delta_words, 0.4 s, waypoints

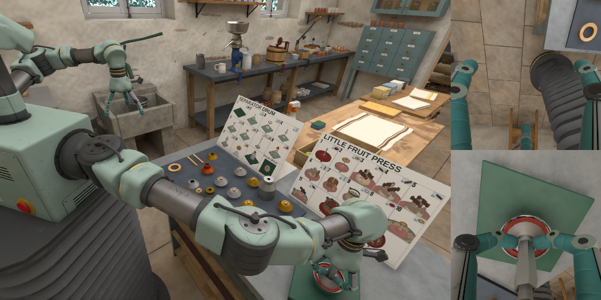R 319 627 336, 1 100 0, -63 1 -78, 23, tips 0 -20 132, 16 10 132, -17 10 132. L -432 424 950, 0 100 0, 96 0 -28, 142, tips 0 82 147, 71 -41 147, -71 -41 147. Base. Camera 1550, 2 55 83, 100 -4 0

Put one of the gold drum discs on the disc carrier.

R left 3 up 86 away 4 cw 1 open 10t500495500i504502500m496502500 L tipaway 0 B500500500
